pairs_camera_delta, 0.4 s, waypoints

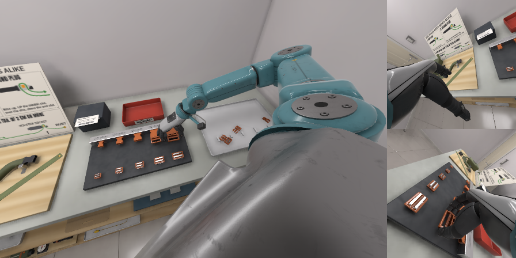R -94 36 596, -3 58 81, -98 15 -14, 45, tips 16 11 124, 23 70 125, 7 71 125. L -452 173 249, 0 62 78, 75 52 -41, 96, tips 15 12 123, 21 -106 124, 4 -106 125. Base. Head -49 52. Camera 530, 0 -62 -78

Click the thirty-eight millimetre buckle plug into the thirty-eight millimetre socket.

R: position x=-2 y=-7 z=+5 rotation rx=+0.2 ry=-0.1 rz=+0.0 grip=-15 thumb thumb_x=-2 thumb_y=+24 thumb_z=-4 index index_x=-1 index_y=-11 index_z=-3 middle middle_x=-1 middle_y=-10 middle_z=-3 | L: position x=+0 y=+0 z=+0
